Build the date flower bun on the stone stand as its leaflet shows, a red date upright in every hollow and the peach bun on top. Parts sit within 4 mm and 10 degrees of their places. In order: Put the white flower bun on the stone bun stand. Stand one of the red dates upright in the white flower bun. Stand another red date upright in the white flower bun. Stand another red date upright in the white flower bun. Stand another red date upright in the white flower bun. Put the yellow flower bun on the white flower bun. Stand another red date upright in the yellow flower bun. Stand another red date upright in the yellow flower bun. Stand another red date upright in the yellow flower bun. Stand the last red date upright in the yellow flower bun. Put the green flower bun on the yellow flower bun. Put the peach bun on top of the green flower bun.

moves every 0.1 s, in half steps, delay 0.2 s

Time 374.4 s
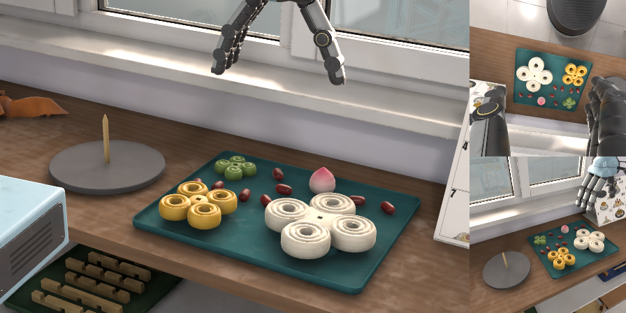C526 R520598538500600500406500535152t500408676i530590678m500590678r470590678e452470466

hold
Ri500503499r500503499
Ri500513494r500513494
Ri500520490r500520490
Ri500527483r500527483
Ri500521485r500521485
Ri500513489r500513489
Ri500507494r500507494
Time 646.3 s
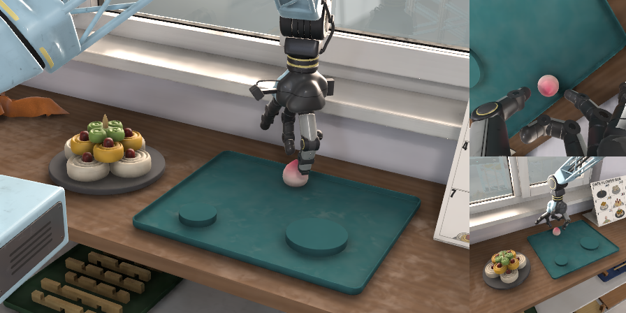C526 R535664599500600500476500597065t500455676i530626656m500543678r470475619e502528510

R498500499
R500502500
R501504498
R500506500
R498510499
R498512499
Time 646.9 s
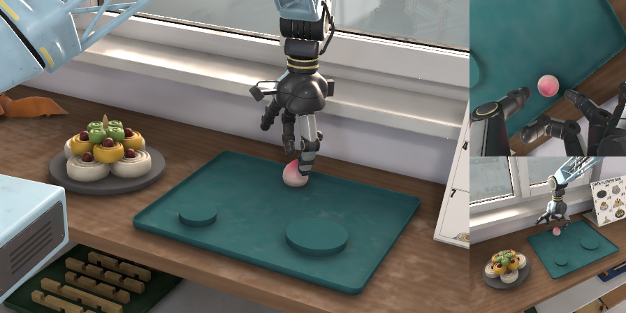C526 R535665599500600500476500597065t500455676i530626656m500543678r470475619e502529510

R500512500
R499510502
R499512502
R500512500
R500510500
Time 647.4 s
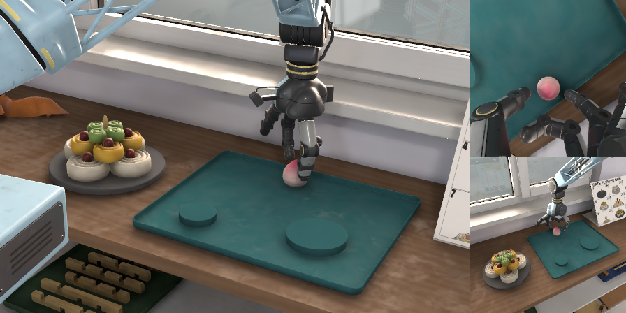C526 R535668599500600500476500597065t500455676i530626656m500543678r470475619e502530511

R500510500
R500512500
R501512498
R501510498
R500510500
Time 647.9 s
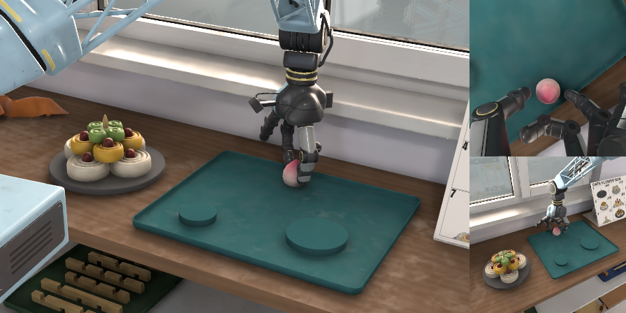C526 R535671599500600500476500597065t500455676i530626656m500543678r470475619e503532512

R498512499
R498512499
hold
R500502500
hold
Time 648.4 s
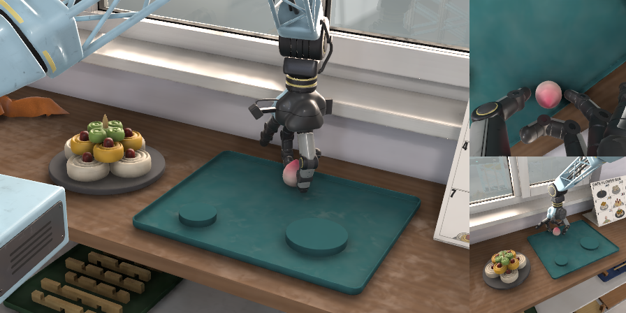C526 R535674599500600500476500597065t500455676i530626656m500543678r470475619e503534513

hold
Rt500504500m500496500
Rt500510500m500495501
Rm500495501
Rm500495501
Rm500494500
Rm500493500
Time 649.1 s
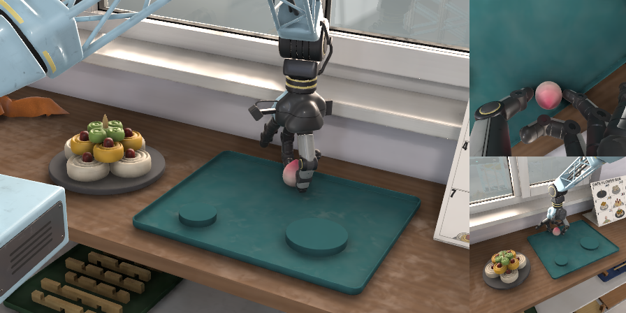C526 R535674599500600500476500597054t500462676i530626656m500539679r470475619e503534513

Rm500493500
Rt500502500m500493500
Rt500503500m500493499
Rt500504500
Rt500506499
Rt500507499
Rt500508498
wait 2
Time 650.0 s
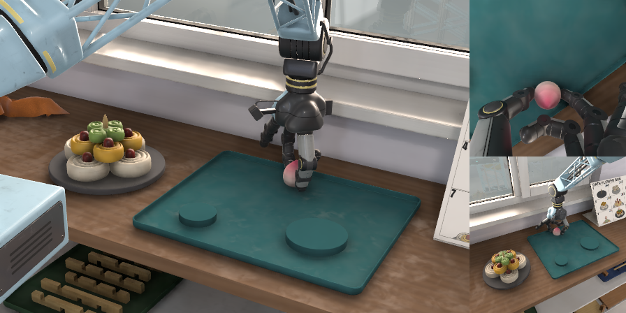C526 R535674599500600500476500597045t500465676i530626656m500533680r470475619e503534513

hold
hold
hold
R498496499
R498488499
R498474499
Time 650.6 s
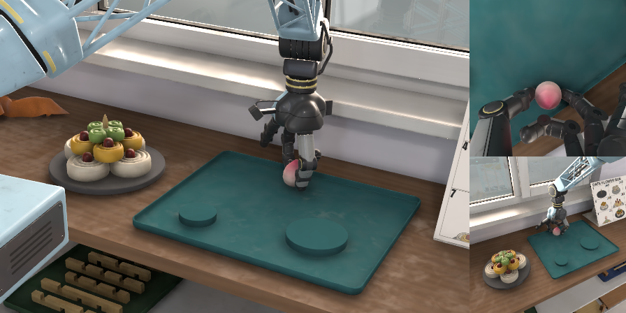C526 R535674599500600500476500597044t500466676i530626656m500534680r470475619e503534513

R498462499
R497454497
R493450496
R482452490
R475456485
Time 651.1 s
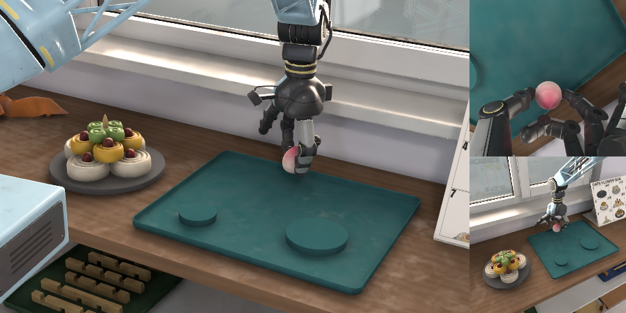C526 R534665598501600500476500597044t500466676i530626656m500534680r470475619e501529511

R471460486
R468462489
R462466493
R458468498e485474489
R455470502e484476492
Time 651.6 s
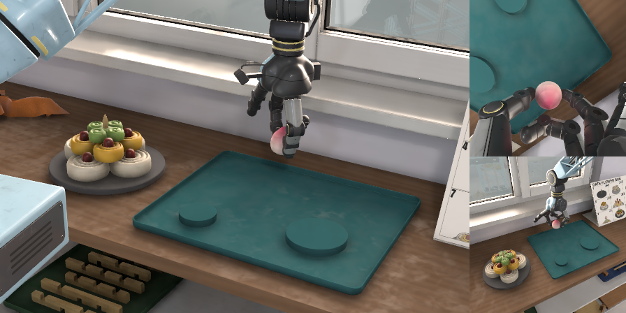C526 R527654595501600500476500597044t500466676i530626656m500534680r470475619e496518507

R456472500
R454472505
R453476507
R453478509
R451480509
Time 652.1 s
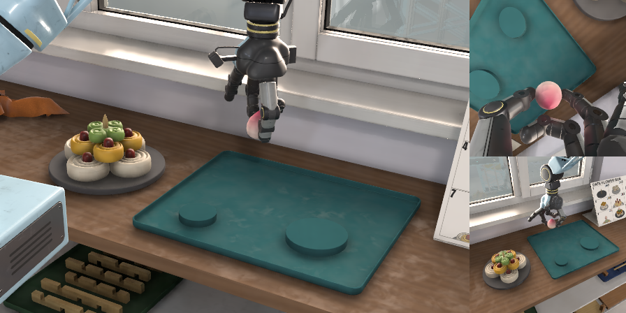C526 R515646596501600500476500597044t500466676i530626656m500534680r470475619e491510505

R453480509
R453482509
R451484509499500502500
R451484509
R450486510
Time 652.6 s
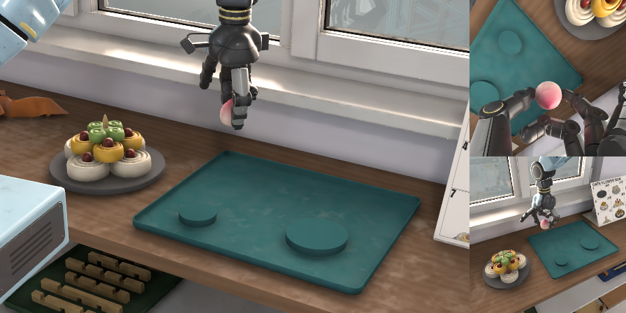C526 R502641598500600500476500597044t500466676i530626656m500534680r470475619e484504506

R447488512
R447488512
R449490512
R450494510e485494507
R449498508
